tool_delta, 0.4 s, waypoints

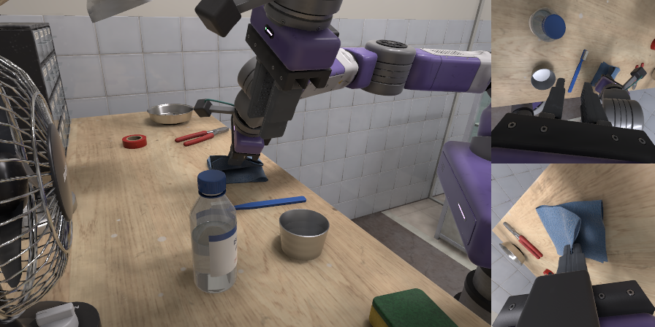R -19 268 636, -23 79 56, 5 59 -81, 3. L 26 108 382, -18 91 38, -38 -42 83, 28. Camera 1192, 0 40 92, 100 -1 0

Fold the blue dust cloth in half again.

R501512505499499499497 L500500500
